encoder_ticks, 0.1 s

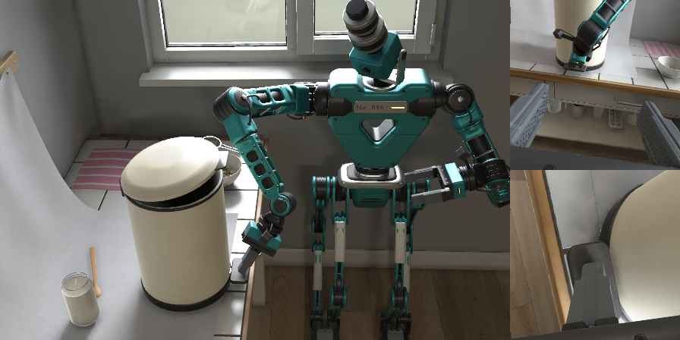R joints -62 140 29 103 -116 63 66, 510 -381 855, 35 -52 -78, -4 -84 54, 0. L joints 28 28 -10 119 101 -76 140, 396 65 1043, 6 -98 -21, -100 -5 -7, 94. Torso joints 146. Camera 1744 -201 2060, -81 -9 -58, -8 100 -4
1347,3644,2382,3216,733,2766,2800,0,2368,2368,1935,3399,3192,1181,3638,94,146

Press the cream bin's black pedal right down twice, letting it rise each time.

1312,3649,2380,3198,719,2741,2814,0,2373,2366,1931,3394,3190,1180,3639,94,145
